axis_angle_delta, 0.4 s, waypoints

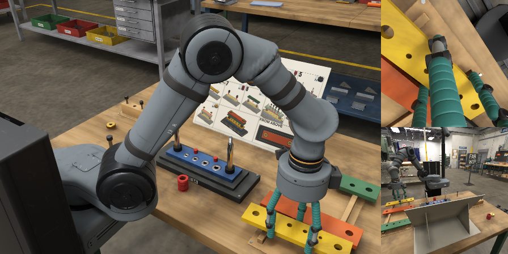R 272 -424 58, 0 0 -100, -100 -4 0, 82. Base. Camera -294 -560 686, 69 50 -53, 57 -82 -3

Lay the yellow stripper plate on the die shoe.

position: 3.7 4.6 7.1; rotation: -0.01 -0.01 1.00 27.1; gripper: 7.0
